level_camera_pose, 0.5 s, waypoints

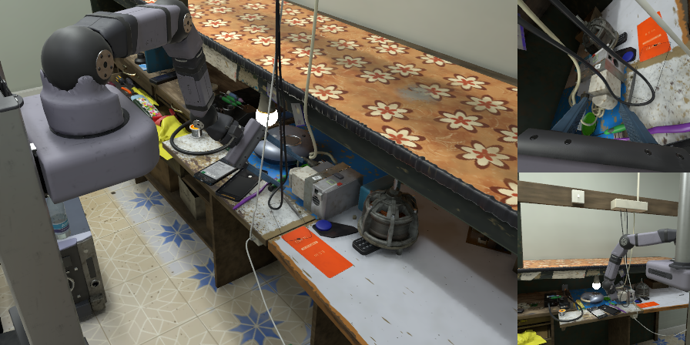R 82 727 1145, 82 56 -11, -56 73 -39, 76. Camera 787, 0 54 84, 100 0 0
R521682536582556489444573461076

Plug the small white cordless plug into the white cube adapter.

R515673536577563492437577493120
